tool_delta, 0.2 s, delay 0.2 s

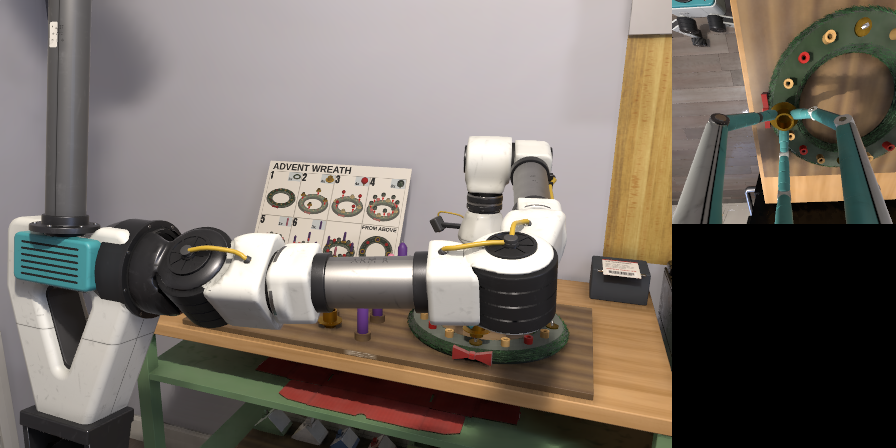R 253 440 984, 0 100 0, 83 0 56, 23, tips 0 -18 199, 16 9 199, -15 9 199. Base. Camera 1371, 0 25 97, 100 1 0

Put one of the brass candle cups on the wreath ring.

R500501511500500500485t500514496i482487492m518491493
